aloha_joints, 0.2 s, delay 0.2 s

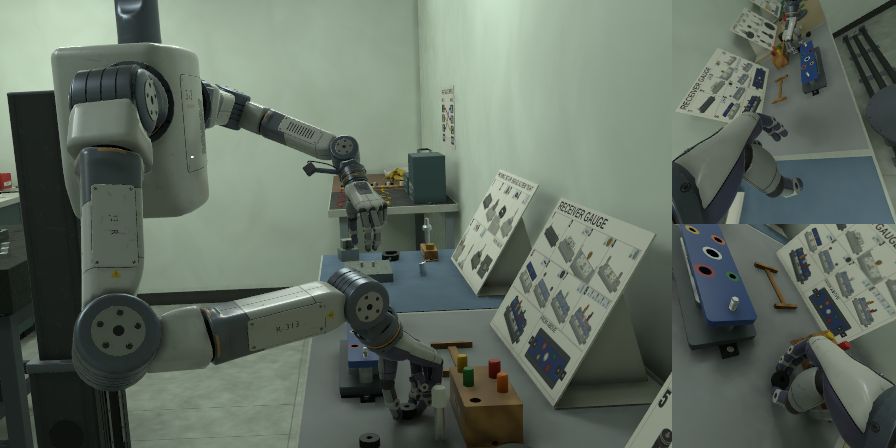R joints 3 36 -24 107 41 -57 -13, 461 -193 17, 0 0 -100, 77 64 -1, 22, tips 15 27 124, 24 64 125, 6 63 125, -10 40 65, -21 39 58. L joints 77 89 -101 107 119 -46 -67, 410 387 163, 0 0 -100, -43 90 0, 68, tips 15 -5 124, 23 -88 125, 6 -88 125, -10 -40 65, -22 -39 59. Torso joints 840. Base. Camera 394 -1227 475, -3 99 -16, 100 2 -5
[1.351, 1.558, -1.758, 1.864, 2.080, -0.804, -1.161, 0.71, 0.015, -0.005, 0.124, 0.023, -0.088, 0.125, 0.006, -0.088, 0.125, -0.010, -0.040, 0.065, -0.022, -0.039, 0.059, 0.060, 0.620, -0.418, 1.861, 0.724, -1.003, -0.228, 0.23, 0.015, 0.027, 0.124, 0.024, 0.064, 0.125, 0.006, 0.063, 0.125, -0.010, 0.040, 0.065, -0.021, 0.039, 0.058, 0.840, 0.000, 0.000, 0.000]

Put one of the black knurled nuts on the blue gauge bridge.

[1.351, 1.558, -1.758, 1.864, 2.080, -0.804, -1.161, 0.71, 0.015, -0.005, 0.124, 0.023, -0.088, 0.125, 0.007, -0.089, 0.125, -0.010, -0.040, 0.065, -0.021, -0.039, 0.059, 0.067, 0.632, -0.410, 1.894, 0.729, -1.033, -0.208, 0.06, 0.017, 0.047, 0.118, 0.023, 0.054, 0.122, 0.006, 0.054, 0.121, -0.010, 0.040, 0.061, -0.020, 0.040, 0.055, 0.840, 0.000, 0.000, 0.000]
